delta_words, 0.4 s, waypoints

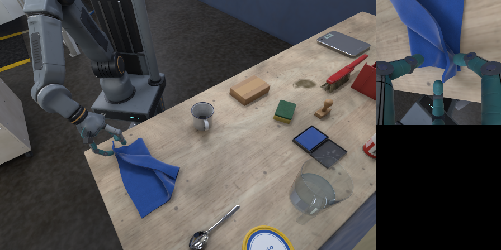R -295 604 436, 47 88 -7, -87 48 14, 52, tips 0 -34 146, 30 17 147, -29 17 146. Camera 662, -5 76 65, 100 6 0

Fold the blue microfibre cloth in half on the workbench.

R up 8 tipaway 1 cw 1 tipleft 9 close 1i500500500m500500500
